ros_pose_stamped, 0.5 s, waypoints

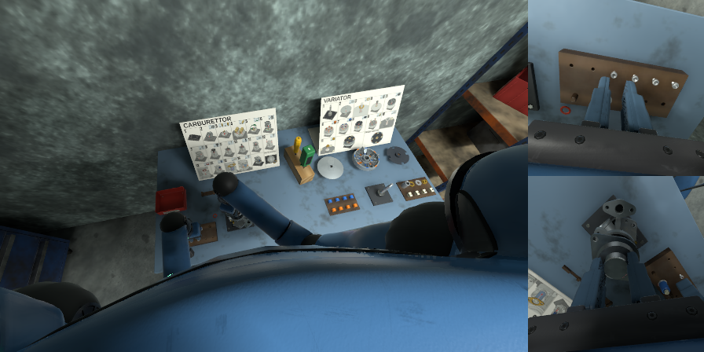R 363 47 161, 0 -1 -100, -88 48 0, 30. L 309 236 64, 0 0 -100, -1 100 0, 19. Base. Camera 93 -12 930, 45 -9 -89, -20 -98 0
right_pose: {position: {x: 0.3629, y: 0.0474, z: 0.1607}, orientation: {x: 0.510, y: -0.860, z: 0.002, w: 0.004}}
right_gripper: {position: 0.0300}
left_pose: {position: {x: 0.3089, y: 0.2363, z: 0.0638}, orientation: {x: -0.006, y: 1.000, z: 0.002, w: 0.001}}
left_gripper: {position: 0.0186}
base: {forward: 0.0000, left: 0.0000, turn_left: 0.000}

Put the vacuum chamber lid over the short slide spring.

right_pose: {position: {x: 0.3625, y: 0.0487, z: 0.1546}, orientation: {x: 0.510, y: -0.860, z: 0.001, w: 0.002}}
right_gripper: {position: 0.0223}
left_pose: {position: {x: 0.3088, y: 0.2361, z: 0.0639}, orientation: {x: -0.006, y: 1.000, z: 0.001, w: 0.001}}
base: {forward: 0.0000, left: -0.0001, turn_left: 0.000}
